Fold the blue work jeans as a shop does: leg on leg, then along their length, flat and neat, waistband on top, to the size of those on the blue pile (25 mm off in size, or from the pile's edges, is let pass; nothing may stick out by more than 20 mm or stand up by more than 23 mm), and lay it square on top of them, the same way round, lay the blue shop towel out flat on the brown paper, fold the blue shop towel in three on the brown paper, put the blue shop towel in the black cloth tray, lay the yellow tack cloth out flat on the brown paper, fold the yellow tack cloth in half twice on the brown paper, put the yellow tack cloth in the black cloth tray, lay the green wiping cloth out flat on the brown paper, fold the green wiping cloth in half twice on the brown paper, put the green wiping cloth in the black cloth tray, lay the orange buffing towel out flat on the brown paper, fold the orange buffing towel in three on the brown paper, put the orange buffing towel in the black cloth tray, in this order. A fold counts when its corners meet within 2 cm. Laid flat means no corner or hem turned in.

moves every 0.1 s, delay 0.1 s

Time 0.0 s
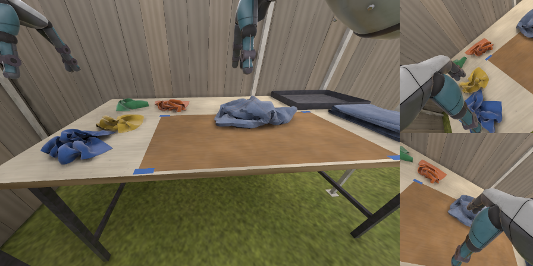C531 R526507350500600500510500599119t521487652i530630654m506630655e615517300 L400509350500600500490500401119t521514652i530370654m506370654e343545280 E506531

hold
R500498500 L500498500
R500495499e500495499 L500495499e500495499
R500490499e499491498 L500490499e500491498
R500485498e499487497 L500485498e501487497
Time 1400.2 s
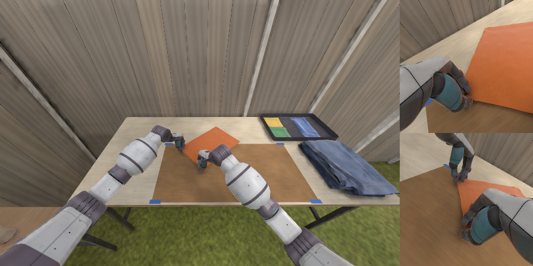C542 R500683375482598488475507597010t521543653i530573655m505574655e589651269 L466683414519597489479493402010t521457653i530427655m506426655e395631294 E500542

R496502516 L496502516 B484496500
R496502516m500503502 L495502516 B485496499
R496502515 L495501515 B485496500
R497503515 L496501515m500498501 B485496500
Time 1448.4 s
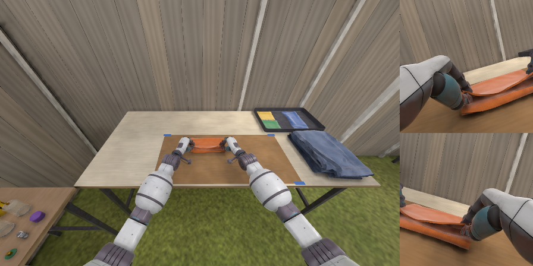C542 R539681417461575554500441581000t521549654i531566656m506566653e600649261 L485681417539574554500559419000t521453653i531435655m506433653e424659260 E500542

L500500501
hold
hold
L500499499
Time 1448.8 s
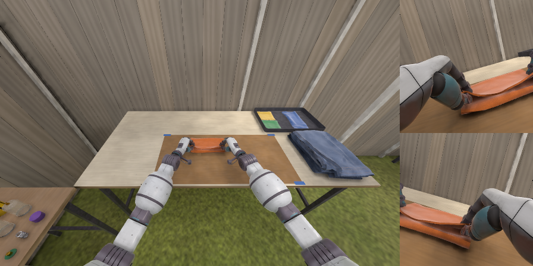C542 R539681417461575554500442581000t521549654i531566656m506566653e600650260 L485681417539574554500559419000t521453653i531435655m506433653e424659259 E500542

R500498497 L500499497
R500497495 L500498495
R500497494 L500497494
R500497493 L500497493
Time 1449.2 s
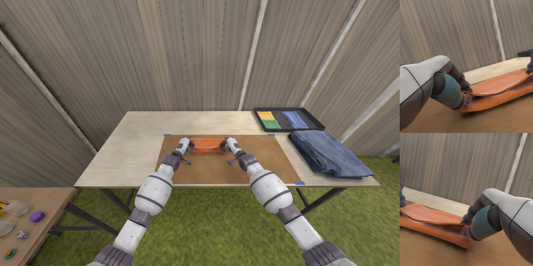C542 R539680416461575554501441581000t521549654i531566656m506566653e600650259 L485680416539574554500559419000t521453653i531435655m506433653e424659258 E500542

R500499493 L500498493
R499499493 L500498493
R499498493 L500498493
R500499493 L500499493
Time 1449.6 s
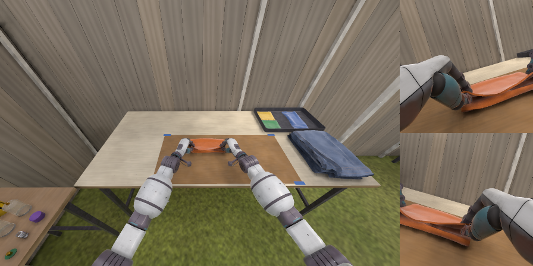C542 R539679413461575554500441581000t521549654i531566656m506566653e600651256 L485679412539574554500559419000t521453653i531435655m506433653e424660255 E500542

L500499496
hold
hold
hold
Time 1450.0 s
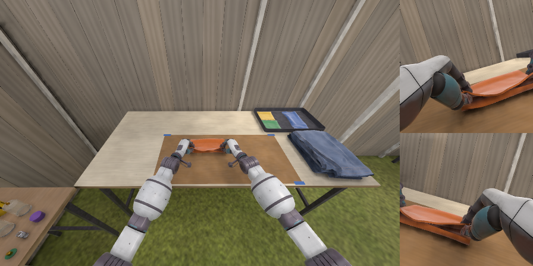C542 R539679411461575554501441581000t521549654i531566656m506566653e600651254 L485678411539574554500559419000t521453653i531435655m506433653e424661254 E500542

hold
R500499498 L500500498
R500499496 L500500497
R500500495 L500501497
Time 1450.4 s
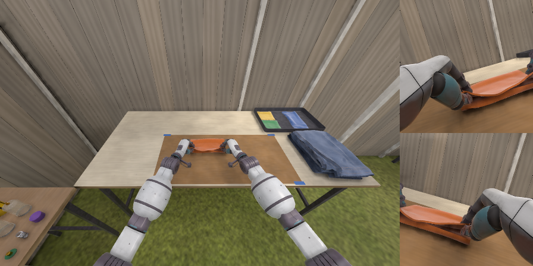C542 R539679411461575554500441581000t521549654i531566656m506566653e601651254 L485679411539574554500559419000t521453653i531435655m506433653e424661253 E500542

R500501496 L500500497
R500501497
hold
hold
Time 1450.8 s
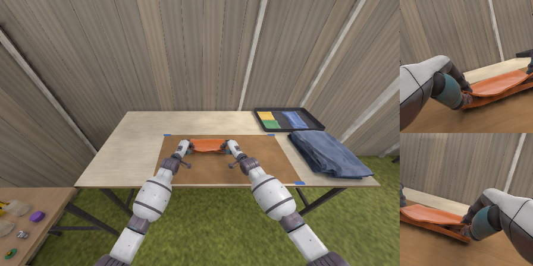C542 R539679409461575554501441581000t521549654i531566656m506566653e601652252 L485679410539574554500559419000t521453653i531435655m506433653e424661252 E500542

hold
R500499500t502515495i498487495m500499499 Lt502487496i499509496
R500498500t501506497i499496497m500503500 L500499500t501495498i499501498m500497501
Rt501495499i499508500m500508501 Lt500503500i499493500m500493502
Rt501492500i500511500m500508502 L500499500t500507501i499491500m500492502
Rt502490501i500508499m500507502 Lt501509501i499492500m500494501
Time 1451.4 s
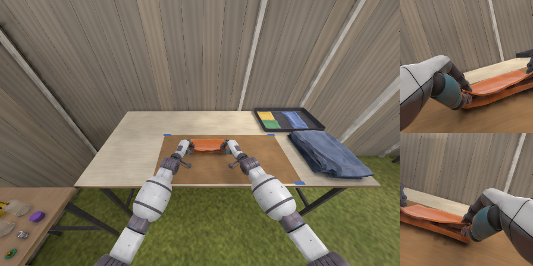C542 R539679409461575554500441581000t520549653i530569655m505569653e601651252 L485678410539574554500559419000t521452652i530432655m506431654e424661252 E500542

Ri500504499m500503501 Lt501506500
Rt500498500i500500499m500501500 Lt500502500i500499500
Ri500499500
hold
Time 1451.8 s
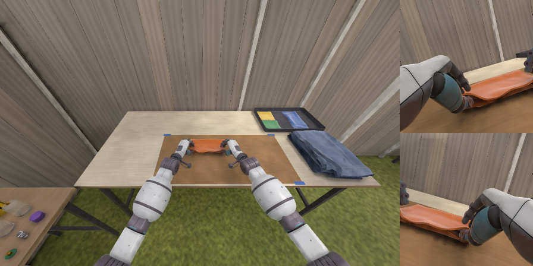C542 R539679409461575554500441581015t521541653i530576655m505575655e601651252 L485678410539574554500559419015t521460653i530425655m506425655e424661252 E500542

R500499499
R500498496 L500498496
R501497493 L499496493
R502497492 L498497491
R502497492 L498498491
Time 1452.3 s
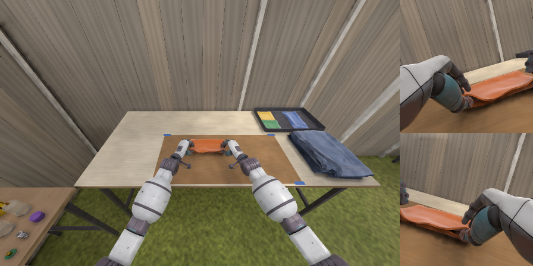C542 R540678407461575554500442581014t521541653i530575655m505575655e601652250 L484677408539574554500559419014t521460653i530425655m506425655e424661251 E500542

R502497491e506499492 L498498491
R503498491 L497499492
R503499491 L497499491
R502498491 L498498491e495501492
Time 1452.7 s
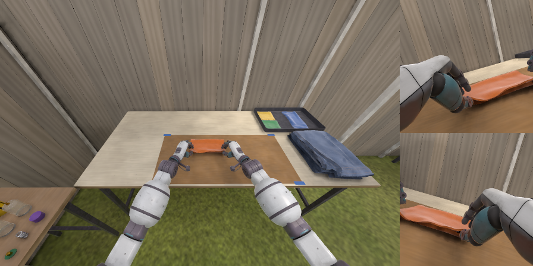C542 R541677403461575554500442581014t521541653i530575655m505575655e603652247 L483677404539574554500559419014t521460653i530425655m506425655e423662247 E500542

R502497492 L498497492
R502497493 L498496493
R502494494 L498494494
R502494495 L498494494
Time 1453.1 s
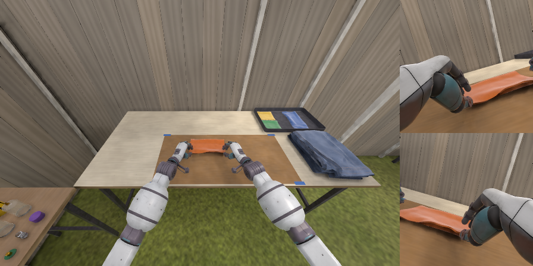C542 R542675400461575554501441581014t521541653i530575655m505575655e604652243 L482675400539574554500559419014t521460653i530425655m506425655e421662244 E500542

R502493495 L498493494
R502492494 L498492495
R502493494 L498492495
R502492495 L498492495
